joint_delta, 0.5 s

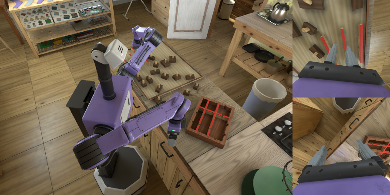R joints 170 31 41 106 4 -107 77, 392 -160 337, 0 0 -100, 0 100 0, 94. L joints 140 28 -98 103 71 -78 4, 67 678 143, 0 0 -100, -96 -28 0, 30. Torso joints 761. Base. Camera 347 -594 1067, -11 65 -75, 99 16 0

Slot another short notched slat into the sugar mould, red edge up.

R499499500500499501500500 L485579510471527535652500
